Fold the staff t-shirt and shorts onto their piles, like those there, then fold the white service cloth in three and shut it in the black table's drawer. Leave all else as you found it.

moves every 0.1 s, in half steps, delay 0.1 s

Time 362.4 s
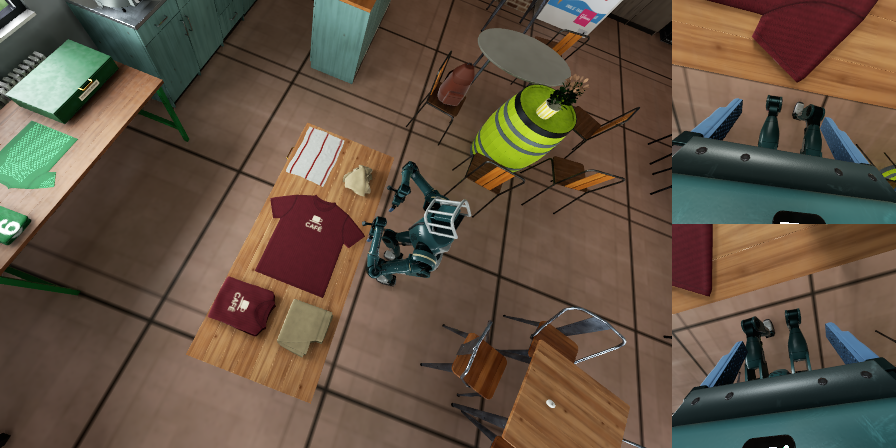C568 R665929451502600501539499592110e694907513 L626937399500600500537500593110e620915332

hold
B500501500
B501504500
B502509499
B503513499
B504517499
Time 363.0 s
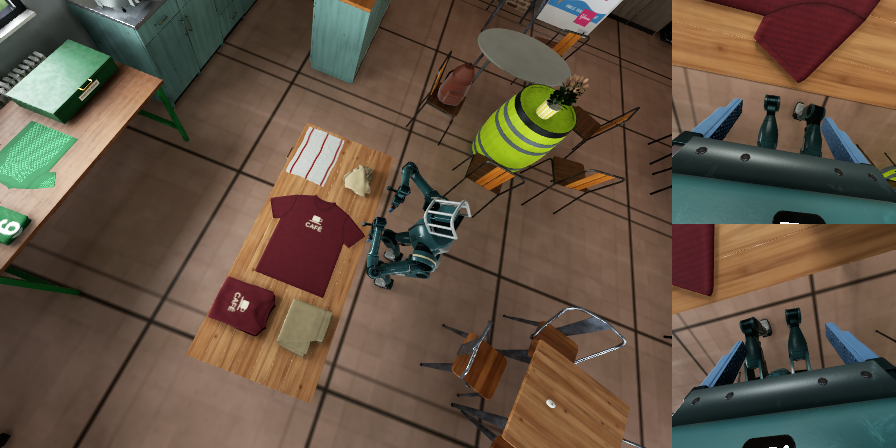C568 R664929450501600501539499592110e694907511 L625937398500600500537500593110e619915330

B505521499
B506525499
B507528499
B508530498
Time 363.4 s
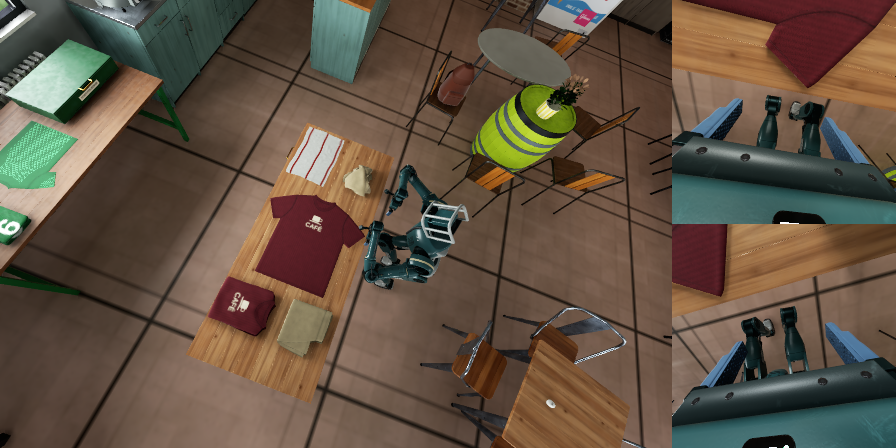C568 R659929442502600501539499592110e689907504 L620937391500600500538500593110e613915323

B508532498
B508535498
B509537498
B509538498
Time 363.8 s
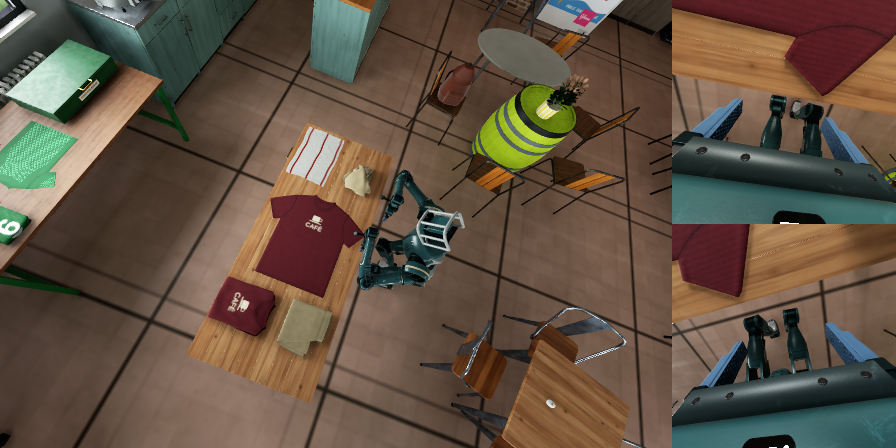C568 R650929431502600501540499592110e681907492 L611937380500600500538500592110e605915312

B509538498
B509538498
B510537498
B509536498
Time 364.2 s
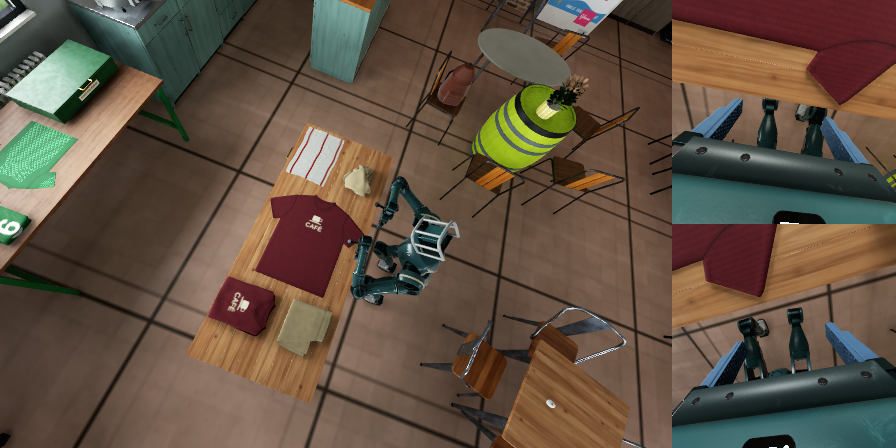C568 R641929418502600501540499592110e671907479 L601937366500600500539500592110e594915299

B509535498
B508533498
B507531498
B507528498
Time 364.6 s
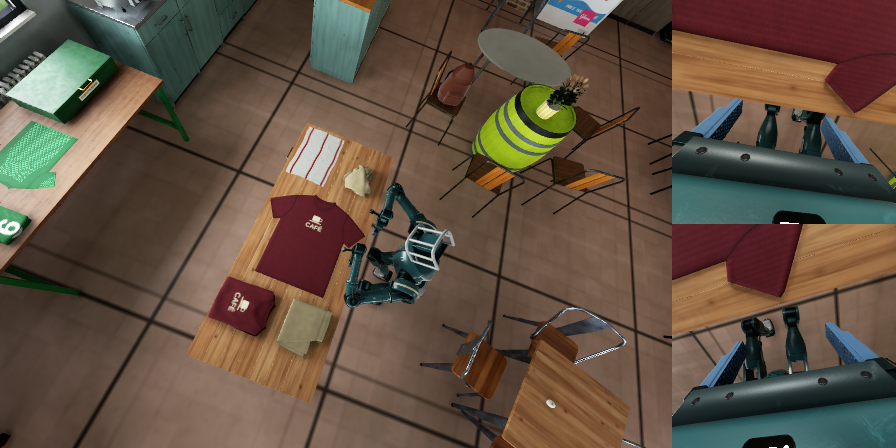C568 R631929406502600501541499591110e662907467 L591938355500600500539500592110e584915287

B506525499
B505521499
B504518499
B504514499
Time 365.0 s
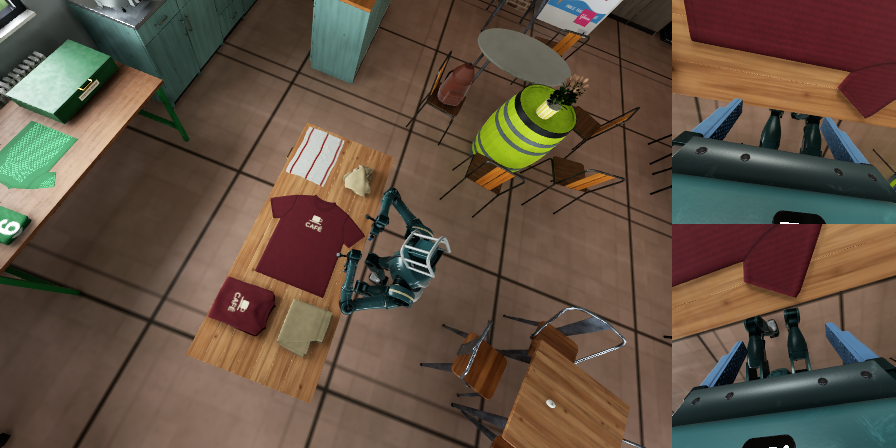C568 R625929397502600501541499591110e656907458 L584938346500600500540500592110e577915279

B503509500
B501505500
hold
hold
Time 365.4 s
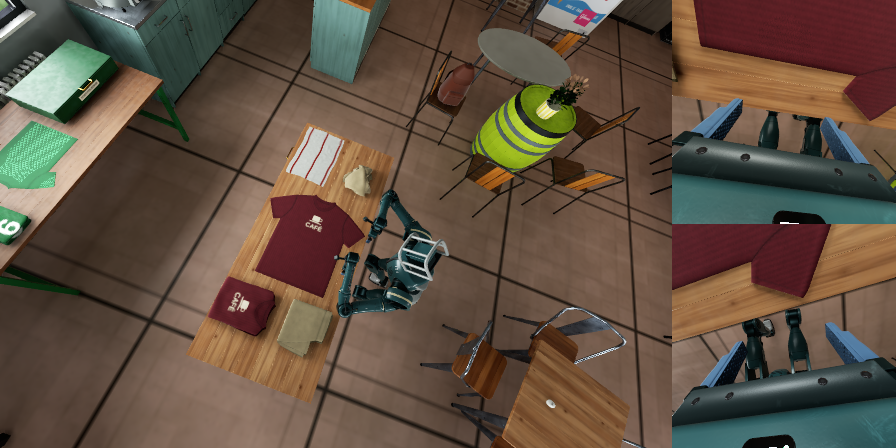C568 R622929393502600501541499591110e653907454 L581938342500600500540500592110e574915275

hold
hold
hold
R494492506502500504500 L489492488500494500500e502484482
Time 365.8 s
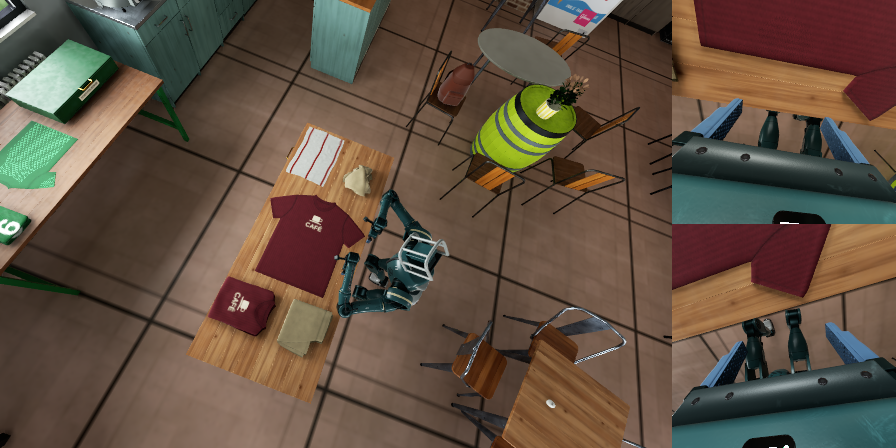C568 R622929393502600501541499591110e653907454 L582938342500600500540500592110e574915275

R487482513505500510500e510474504 L476486475499486502500e503468466
R478472519508500517500e521460508 L462476459499476502500e506456449
R472466525508500521500e527456510 L451470450501470503500e514450440
R470462528508498524500e530456509 L446468444501468503500e520448439
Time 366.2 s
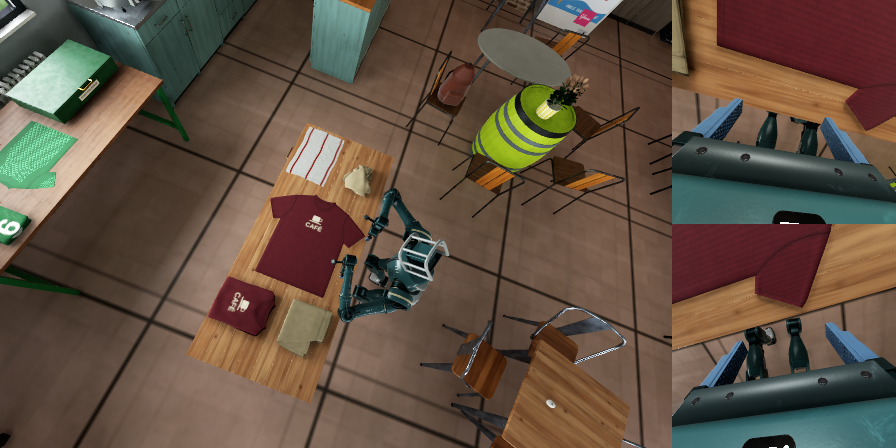C568 R618925396492600505541499591110e656902455 L575934336499600499527501596110e575909269

R470462528511498524500e530456509 L444468443499466502500e523452446
R470462528511500524500e529458507 L446468444498466503500e525454454
R468460527509500523500e532462506 L446470444500468504500e524458458
R470460528509500523500e532464506 L446470444500468504500e525462464
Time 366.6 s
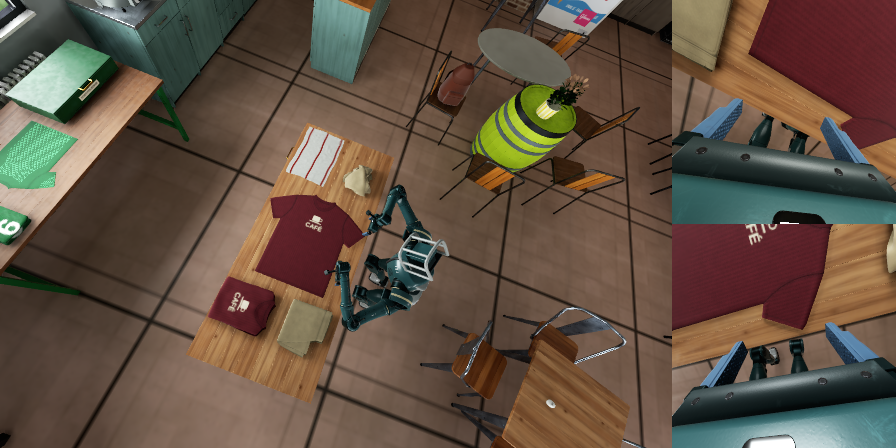C568 R612916403475596512541499591110e662893457 L563927324497600499503502600110e580898257

R471460527511500524500e533466504 L446468444498466503500e522462469
R471460527510498525500e531470503 L446468447498466503500e522462476
R470460528510498525500e526482504 L444468446500468504500e519470481
R470460528509500523500e517492504 L446468444500468504500e517474485
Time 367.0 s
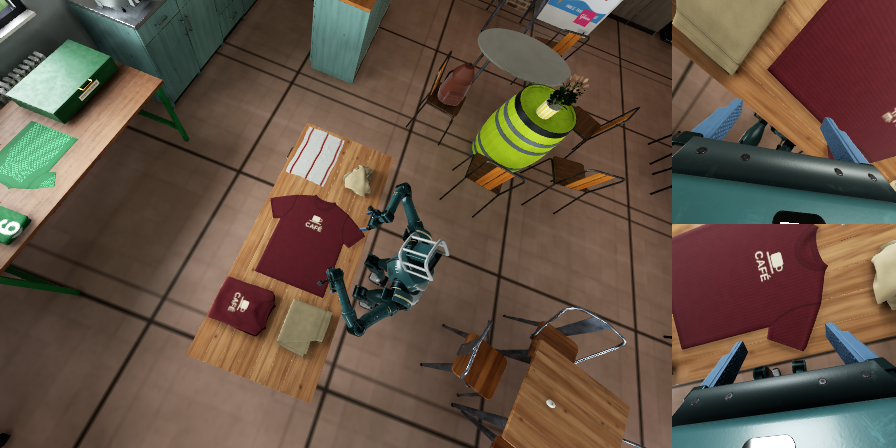C568 R605907409458589519540500592110e669885458 L552920312496600497478502597110e585890250

R470460528509500523500 L446468444499468502500e512480493
R470460528511498524500 L447468445498468503500e508480498
R470460528511500524500 L446470444498468503500e511474502
R470458528510500525500 L446468444500466504500e508476505
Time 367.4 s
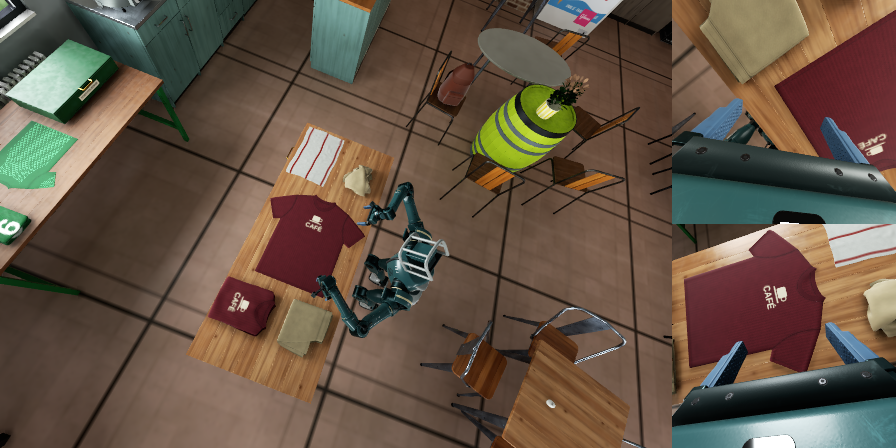C568 R599899415444579525540499592110e672884458 L540913299495600495455502589110e588885248

R471458527508500524500 L446468444500466504500e501484510
R473458528509500523500 L446470447498468503500e496486517
R474460526509498523500 L446472447498470503500
R479468522509498520500 L457476456498474503500
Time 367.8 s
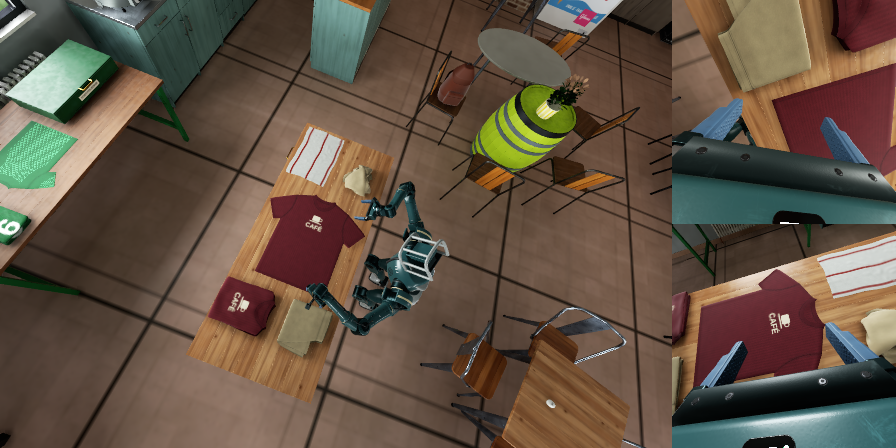C568 R592889421431566530540500592110e674884459 L528906287494600494434501575110e588881251

R485478516506500513500 L469482471498482503500
R493488507503500507500 L484490485499490502500
hold
R500500500
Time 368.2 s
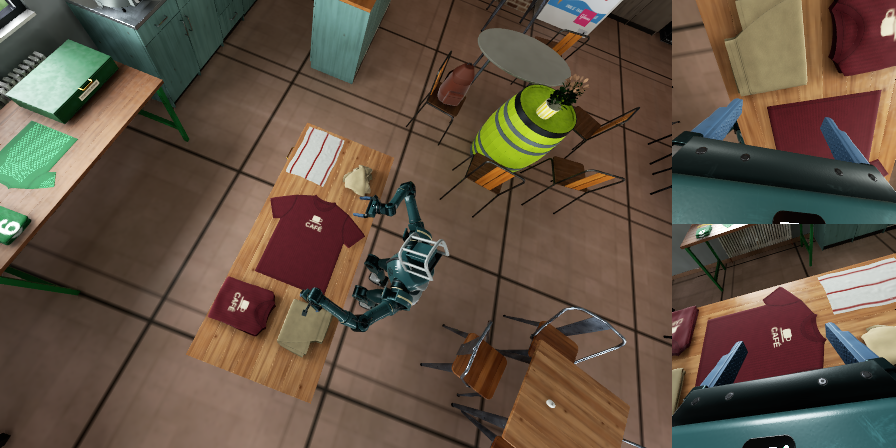C568 R590885424426559532539500592110e676885460 L522903282494600493425500567110e587879255

hold
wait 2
R500508504498504499500 L500504504500508500500
R498518511496510495497 L502510508500518500497
R498528515491514492500 L501516513501526498500
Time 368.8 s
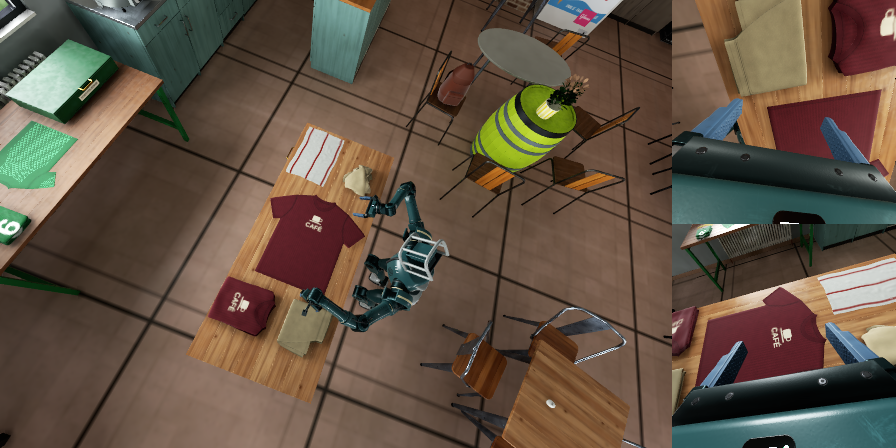C568 R590886424426559532540500592110e676885460 L523903282493599493427500568110e587879255

R495536518489518488500 L501520517501532498500
R496538521489520488500 L502522520499536497500
R496538521489520488496 L502522520500538496496
R496540521489520488500 L503522518500536496500
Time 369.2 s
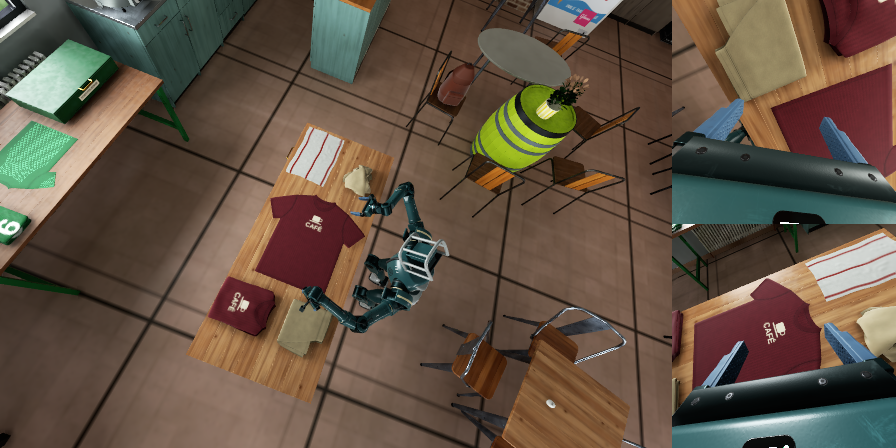C568 R589893428435567536551503586107e673886460 L523907285493600494444501583107e586881254

R497540519489520488500 L503524518501536498500e500504496
R498540518489520488500 L503524518501536498500
R498538518490520489496 L503524518499536497496
R497538519489520491500 L503526518500536496500
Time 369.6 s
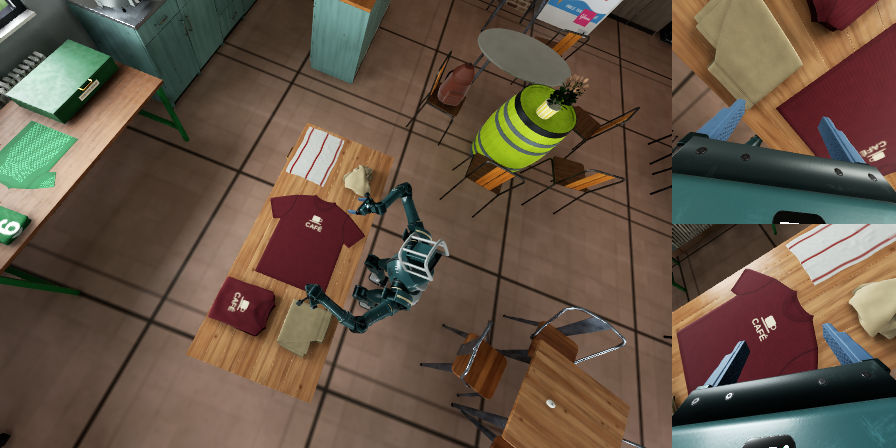C568 R588900432446574539563505578103e670888459 L523912289494600496466502594103e586883253

R497538519488520490500 L501524517502536497500
R498538518489520488500 L502524515501536498500
R496538517489520488496 L502526515499536497496
R495540516489520488500 L502526515499536497500
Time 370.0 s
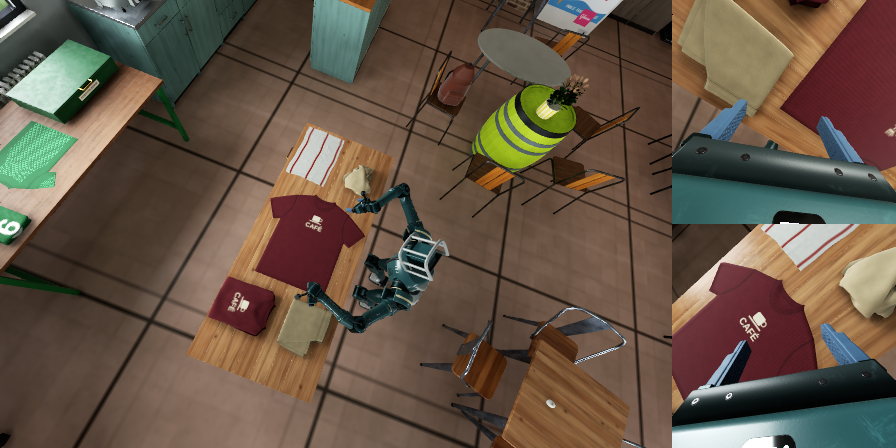C568 R587910437460583539575506565099e668890459 L524918293495600498497502600099e585886253

R498538515489520488500 L501526517502536497500
R498538515489520488500 L502528515502536497500
R498538515489520488496 L503528514499536497496
R498538515489520488500e493498496 L503528514499536497500e496508502
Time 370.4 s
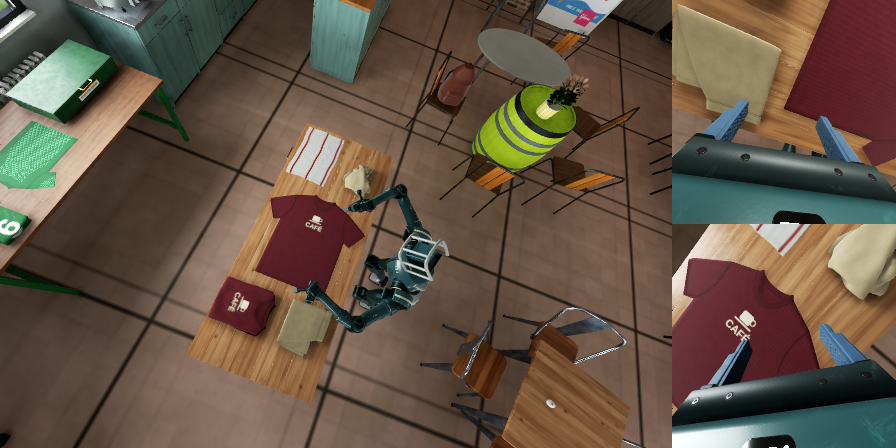C568 R587918440474589537585503553095e664893458 L524924297497600500524501597095e584889254

R499538513489520491500e496490495 L502528515499536497500e498504503
R499536513489520491500e493498496 L503528514501536498500
R496538514488518492497 L503528514501536498497
R494538513490520496507 L501528513501536498500
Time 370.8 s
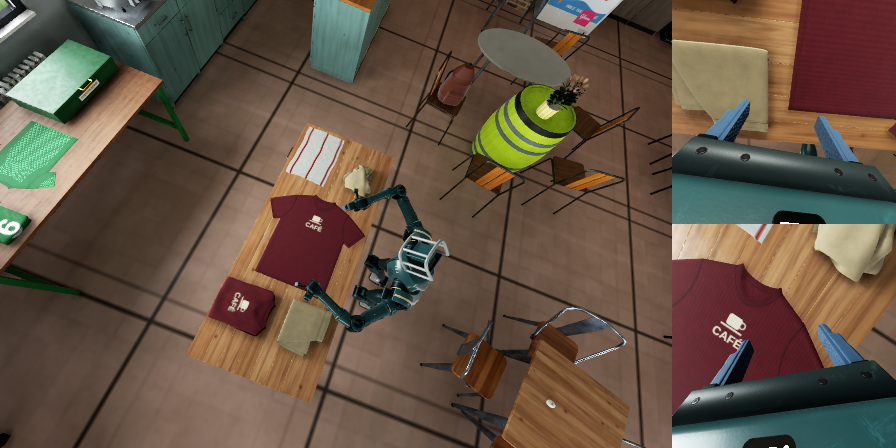C568 R586926443485593533591501540091e662892457 L524929300499600499547501588091e583890254

R494538513491520499500 L501528513500536500500
R496536514490520501500 L501530513500536500500
R496538514490520501497 L500532512500536500497
R495538511490520501507 L500532512500536500507
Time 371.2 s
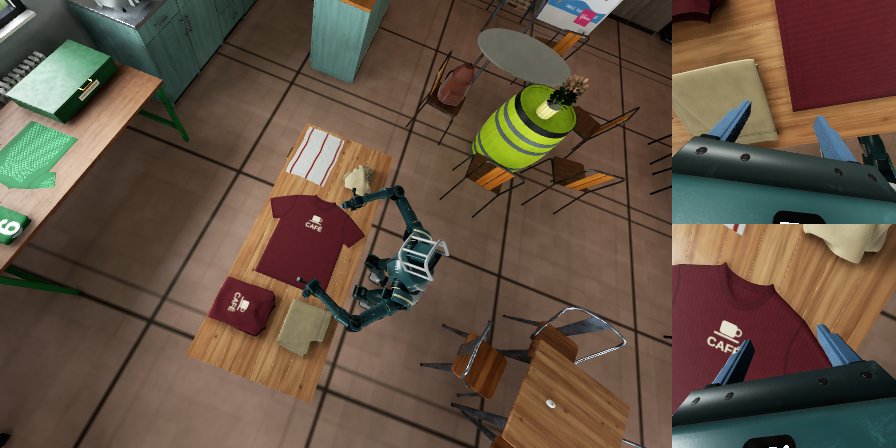C568 R585935447492596526597501525088e661896457 L525936303500600500572500570088e582893255

R494538510491520499500 L501532513500536500500
R494536510491520499500 L501534513500536500500
R492538512490518501506 L501534513500536500497e498506503
R494536513490518501500 L502534511500536500500
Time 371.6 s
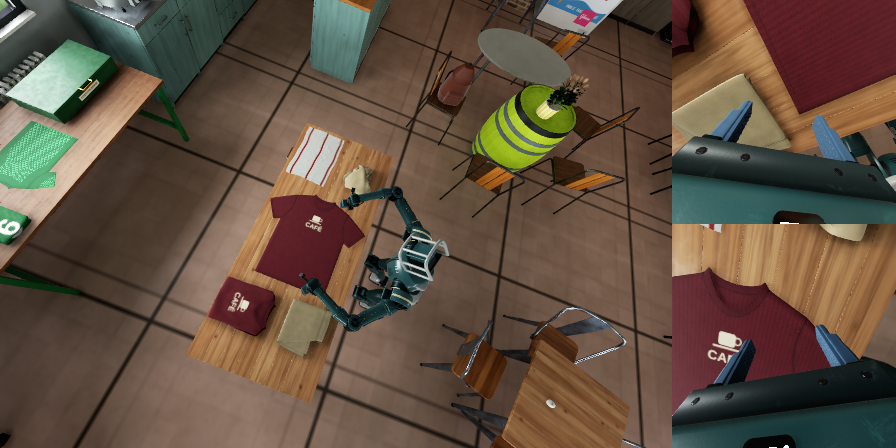C568 R584942449496598521599502511085e659900457 L525942305500600500586500550085e581897255

R495536511491520499500 L502532511499536502500
R495536508493520500500 L501536510499536502500
R495538508490520501497 L501536510500536500500
R494538510490520501500 L501536510500536500500
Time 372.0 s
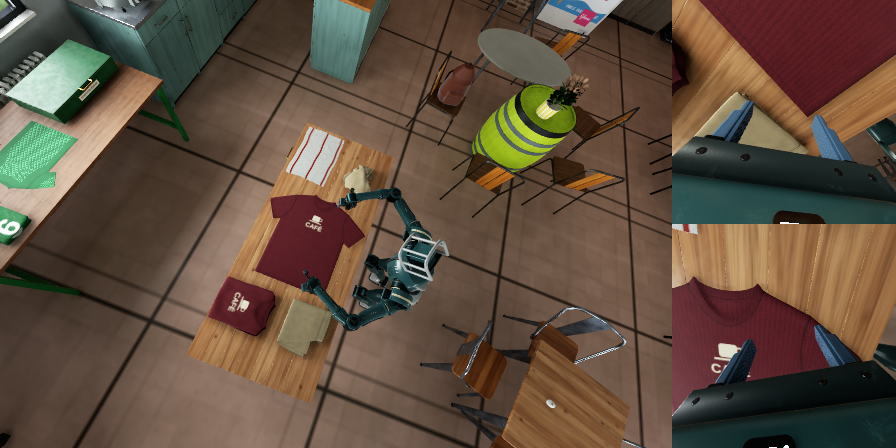C568 R583952452499599514600502494083e659904457 L525951308499600500598501522082e580899256

R494538510490520501500 L501536510500536500496
R492536509491520499500 L501536510500536500500
R492536509491520499497 L502538508500536500500
R493538507490520501500 L502538508500536500500
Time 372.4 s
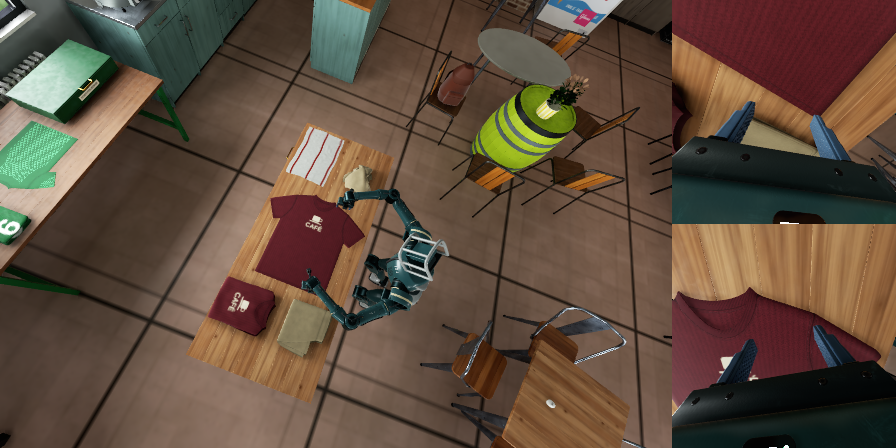C568 R581960454500600506598501479080e657909456 L525959310499600500600501494078e579902257

R495536508492518502500 L500538507500536500500
R496530507493514500500 L500530507500528500500e496508507
R498522503496512500500 L501522503500520500503e497504505
R497512501 L500512500
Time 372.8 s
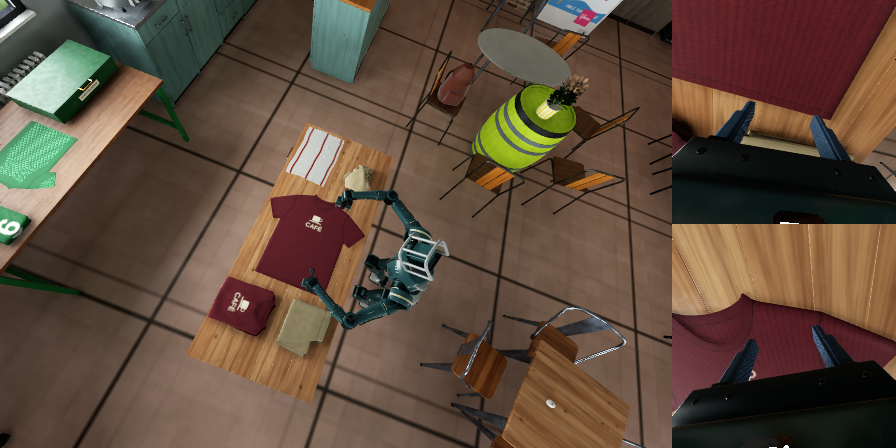C568 R580967456501600500594499466077e656912456 L526967312500600500595500469078e578906258

L500504500500502500495
L500498500500500500500
hold
hold
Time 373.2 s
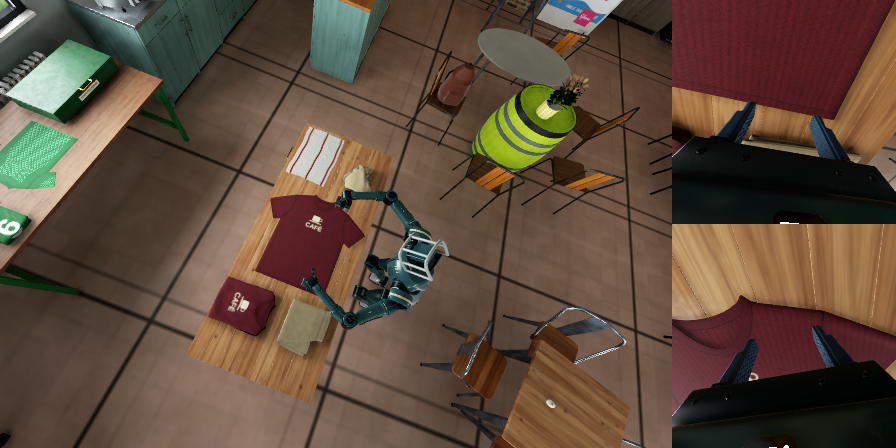C568 R580969456501600499593499463077e656913456 L526968312499600500594500465076e578906258

hold
R502508501 L500510500
R502520501 L499520497
R502534501 L498532496
R501540503497500501500 L498542496
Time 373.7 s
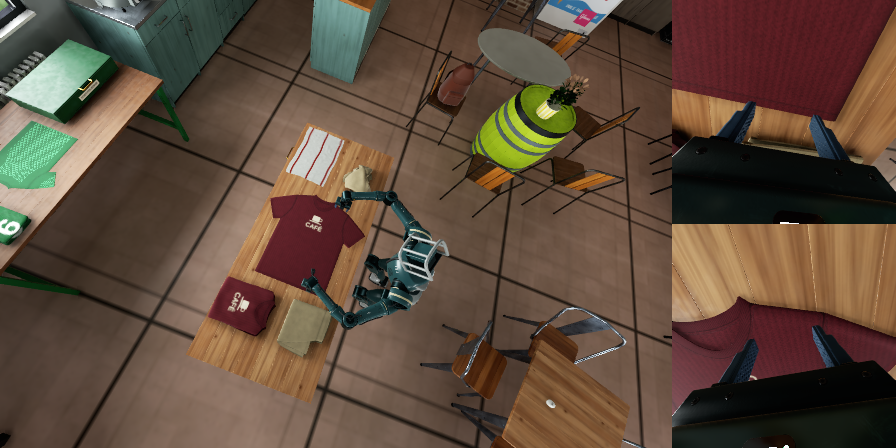C568 R580972456501600499593499463077e656914456 L526971312500600500594500465076e578907258

R501544503 L498546496
R501544503 L498544496
R502536501 L498536496
R502526501 L499526497
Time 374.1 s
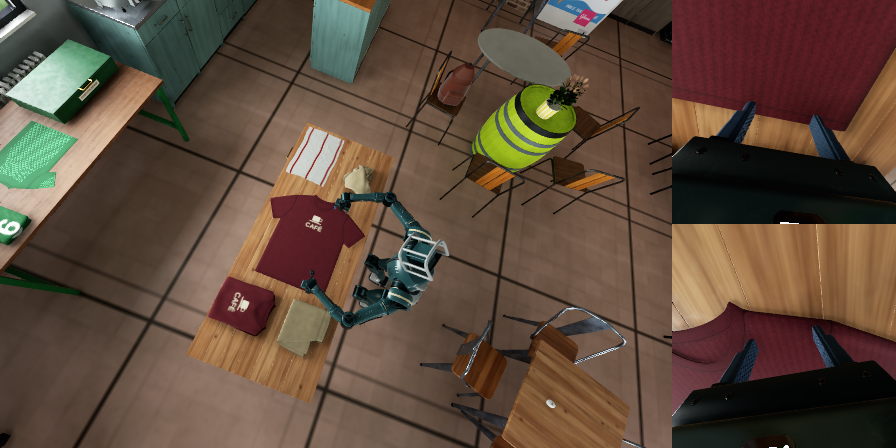C568 R580981457501600498593498463077e656918455 L525981311500600500594500465076e578911259

L501514498
R500504500 L500504500
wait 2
R500502500 L500500500
R500504500 L500504500
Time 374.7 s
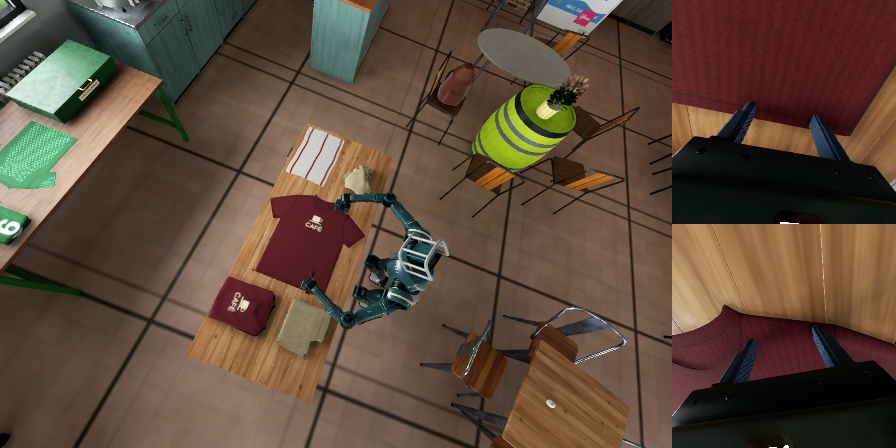C568 R580983457501600498593499463077e656920455 L525983311500600500594500465076e578913259

R500506500 L500508500
R500508500 L500508500
R500508500 L500508500
R500508500 L500508500
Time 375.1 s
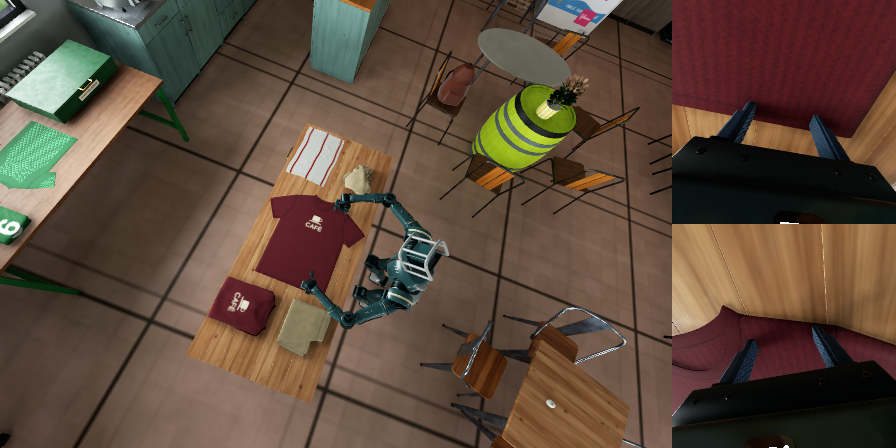C568 R580984457501600498593499463077e656920455 L525984311499600500594500465076e578913259

R500508500500500500497 L500508500
R500508500 L500510500
R500510500
hold
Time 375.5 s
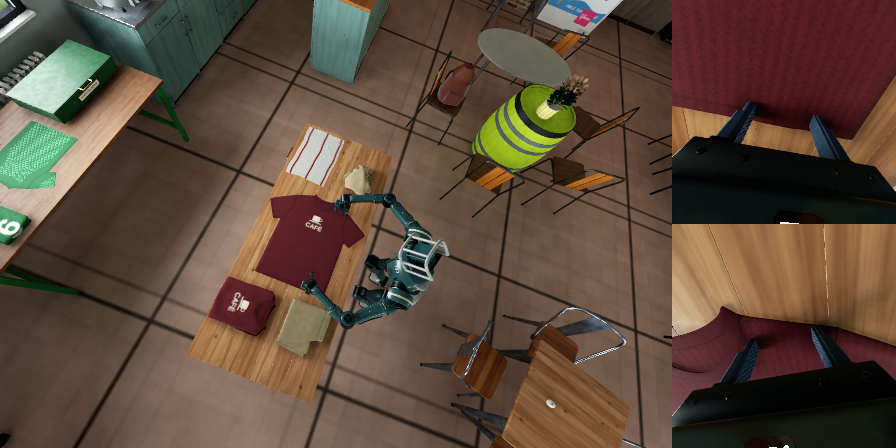C568 R580986457500600498593499463074e656921455 L525985311499600500594501465076e578914259

hold
hold
R500510500501500498496 L500508500500500500493
hold
R502510501500500500497
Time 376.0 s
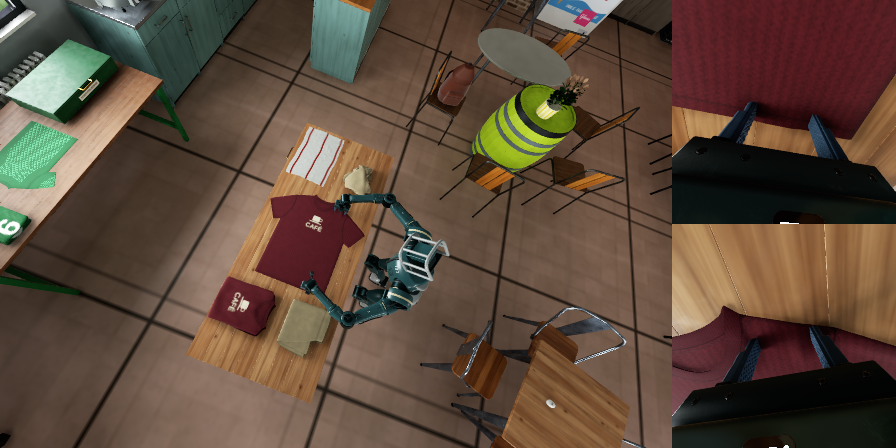C568 R580986457500600498593499464070e656921455 L525985311499600500594500465070e578914259

L500510500
R502510501499500497496 L500510500500500500494
L500508500
hold
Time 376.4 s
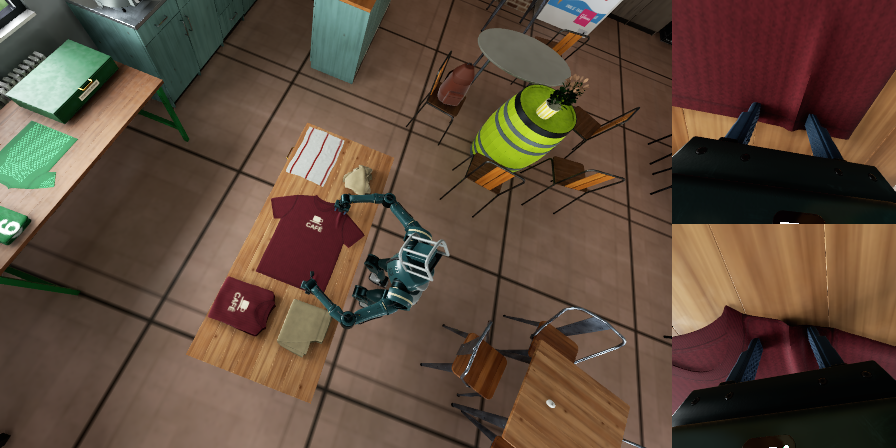C568 R580986457500600498593499464064e656921455 L525985311499600500594500465064e578914259

R502510501500500500500
hold
L500510500
R502510501501500498493 L500510500500500500493
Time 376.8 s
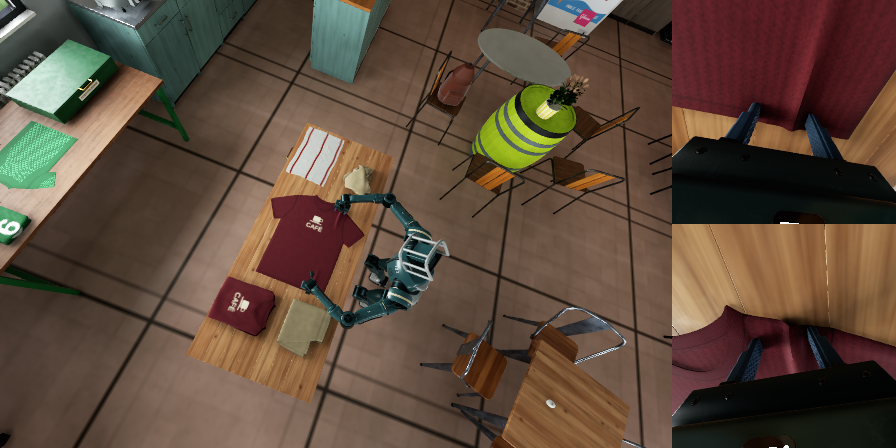C568 R580986457500600498593499464064e656921455 L525985311499600500594500465064e578914259

hold
hold
hold
R502510501499500497493 L498508499500500500493
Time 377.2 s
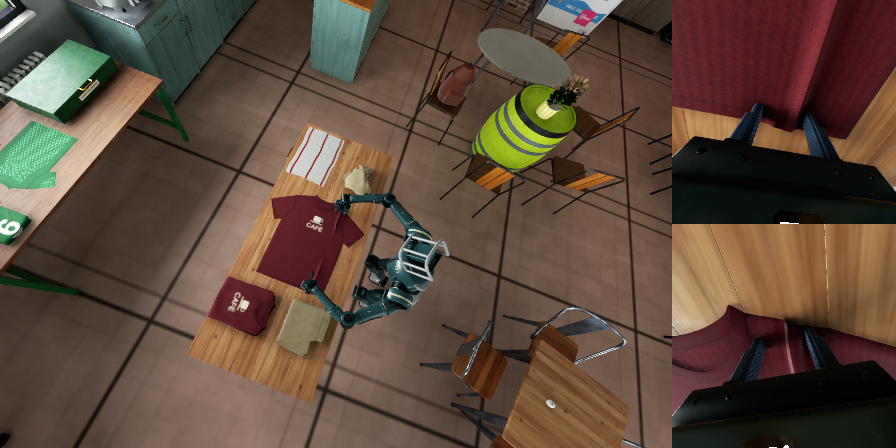C568 R580986457500600498593499464057e656921455 L525985311499600500594501465057e578914259

hold
R502510501500500500500
L501510498
R502510501501500498494 L501510498500500500494
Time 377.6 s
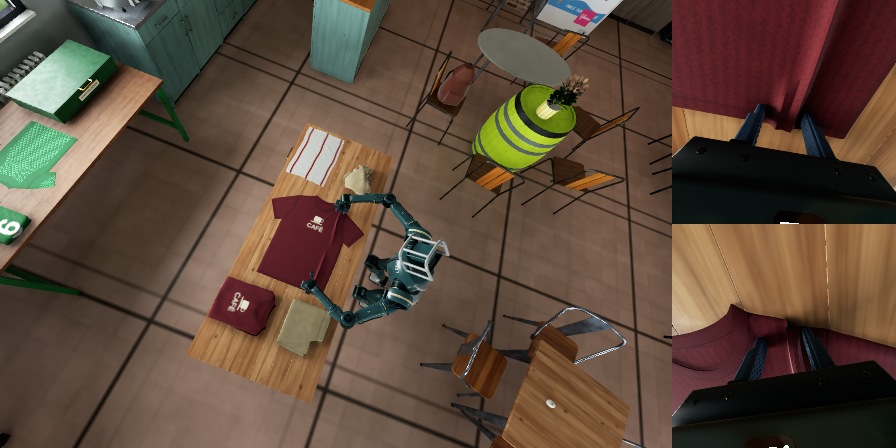C568 R580986457500600498593500464050e656921455 L525985311499600500594501465051e578914259

hold
L498510499
hold
R502510501498500499493 L498508499498500499493
hold
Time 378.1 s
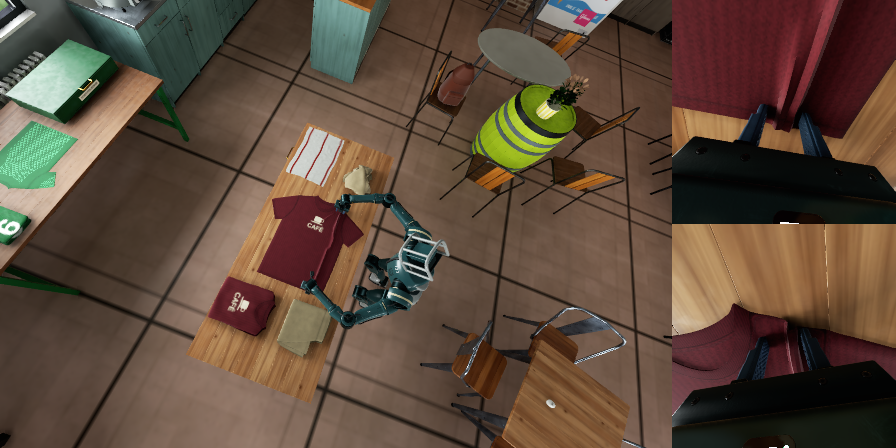C568 R580986457500600498593499464045e656921455 L525985311499600500594501465045e578914259

L500510500500500500500
hold
R502510501501502498493 L501510498500500500493
hold
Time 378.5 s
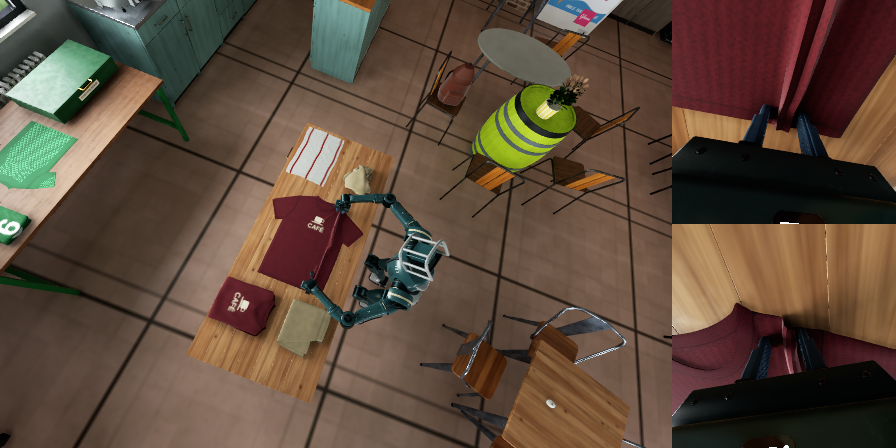C568 R580986457500600498593499464038e656921455 L525985311499600500594501465038e578914259

hold
L498508499
R502510501501500498494 L498510499498500499494
hold
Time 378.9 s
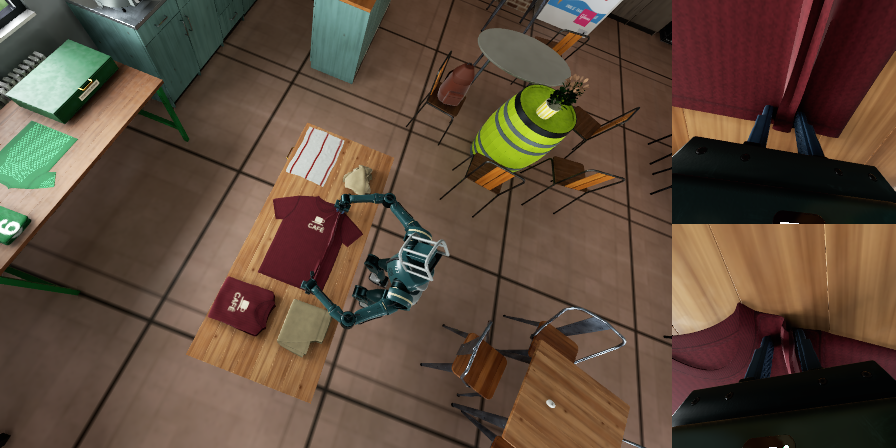C568 R580986457500600498593499463031e656921455 L525985311499600500594501465031e578914259

L501508498
hold
R503510499499500497493 L501510498500500500493
hold
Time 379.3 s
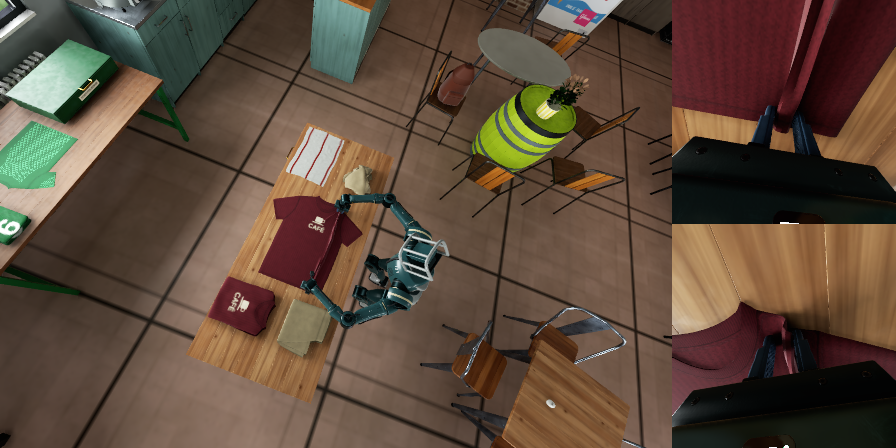C568 R580986457500600498593500463026e656921455 L525985311499600500594500465026e578914260

hold
hold
R502510501500500500493 L499510497501500498493
hold
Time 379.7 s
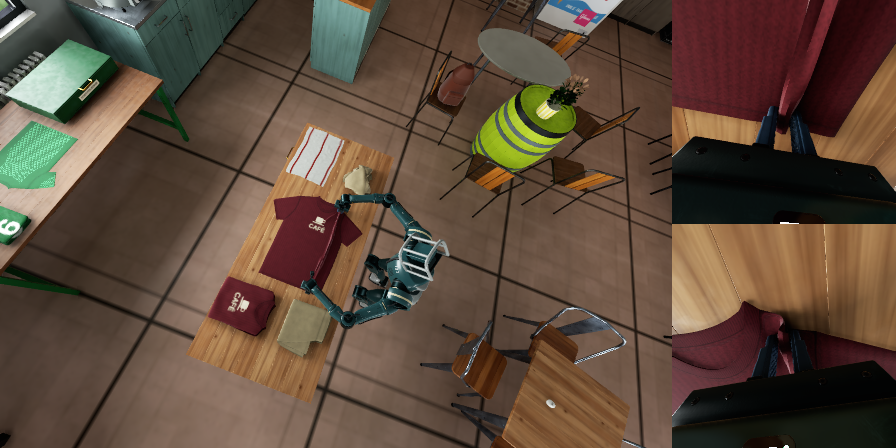C568 R580986457500600498593499464015e656921455 L525985311499600500594501465015e578914259

hold
R502512501
R502512501499500497495 L501510498498500499495
R502510501
hold
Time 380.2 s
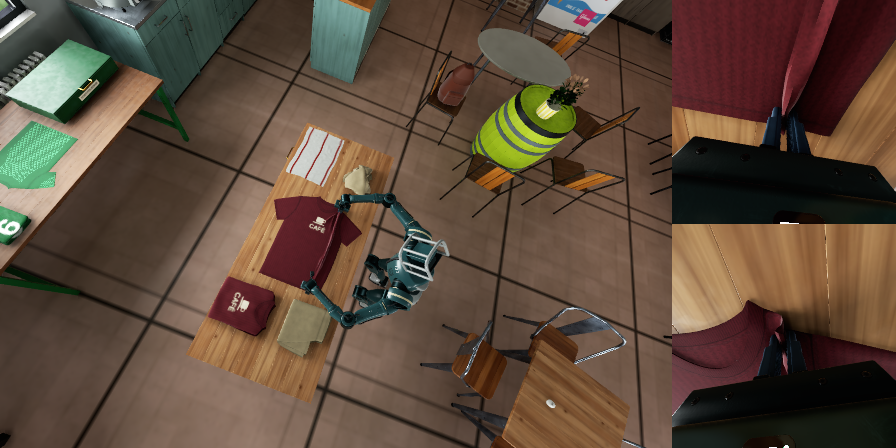C568 R580986457500600498593500464007e656921455 L525985311499600500594501465008e578914259

hold
L498508499
hold
hold
L501510498
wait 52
R502502501 L498500499
R501492503 L498490499
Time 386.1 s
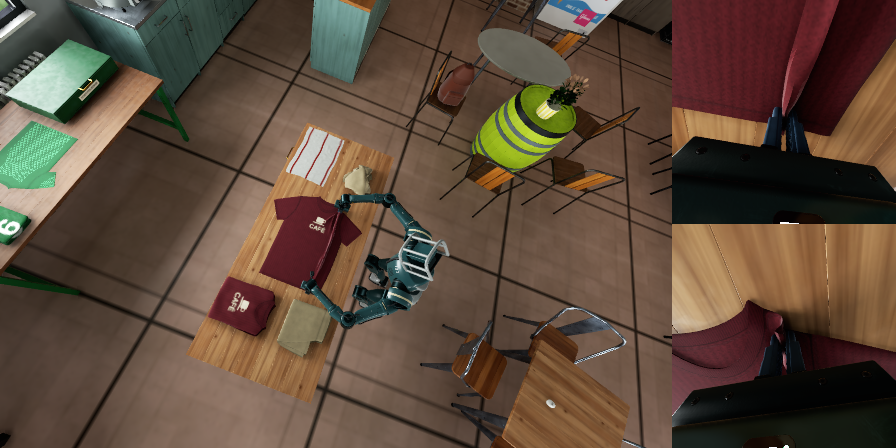C568 R580986457500600498593499464007e656921455 L525985311499600500594501465007e578914259

R496476502 L496474500500498500495
R494460501500500500495 L496460500
R494448501 L496450500
R493440503 L494442501
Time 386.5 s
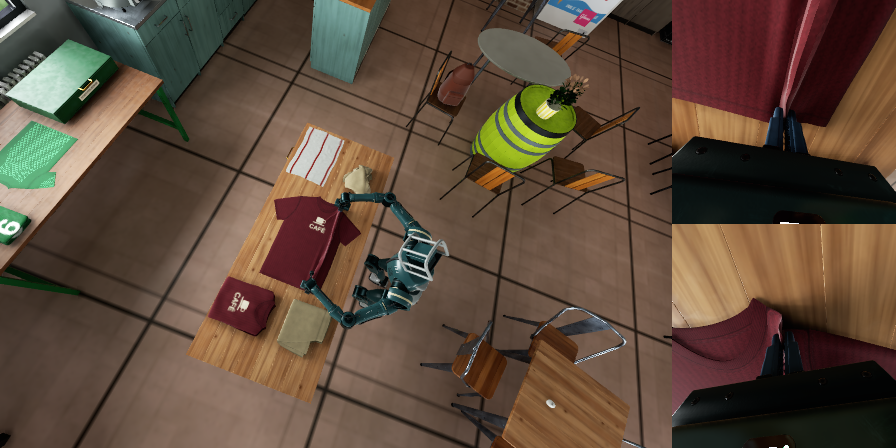C568 R579979457501600498593499464004e655919455 L524979311500600500594500465005e578912259

R491436504502500501500 L492438502
R488438504 L490438501501500503500
R487438506502500504500 L491438504501500506500e503468499
R487438506503500507500 L490438505501500506500
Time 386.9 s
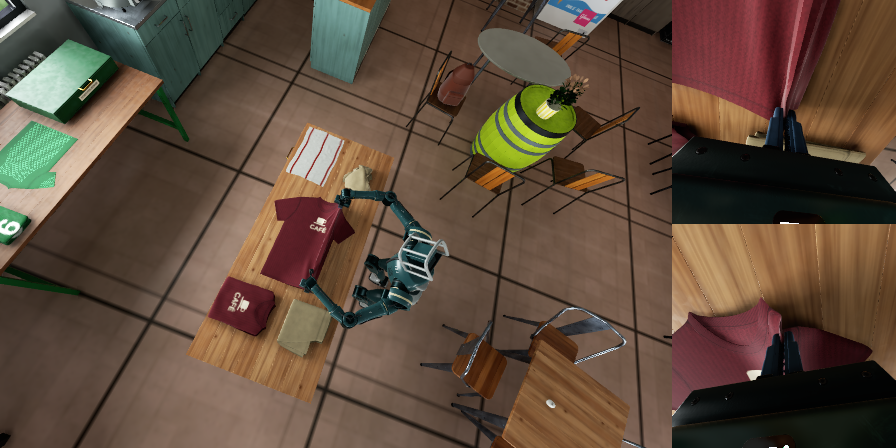C568 R577966458500600498593500464004e654913454 L522965311498600501594502465005e578907259

R487438506503500507500 L488438504501500506500
R484440506503500507500 L483438504503500507500
R484440506503500507500 L483440504503500507500
R486440508504500505500 L484440506503500507500
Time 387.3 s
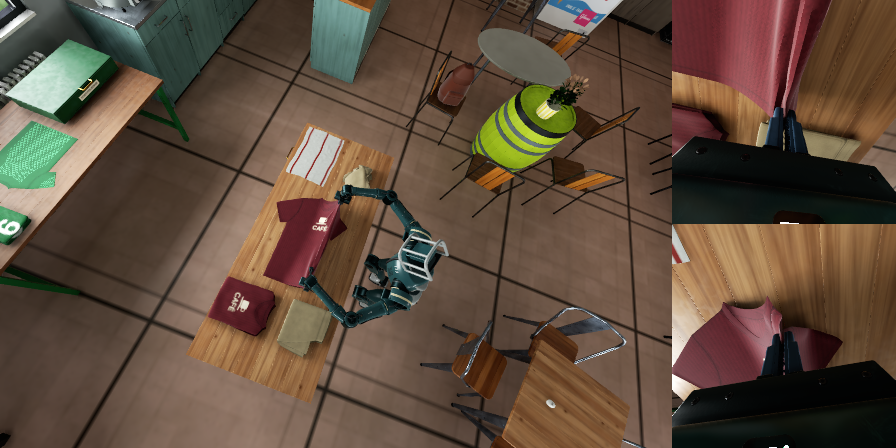C568 R574952459495600501593505464004e653907454 L519952312493600503594507466005e578902259

R484440506504500505500 L484438506501500506500
R482438505503500507500 L482438505500500507500
R483438508505500508500 L480438506502500508500
R482440510505500508500 L480440506503500507500e501470517
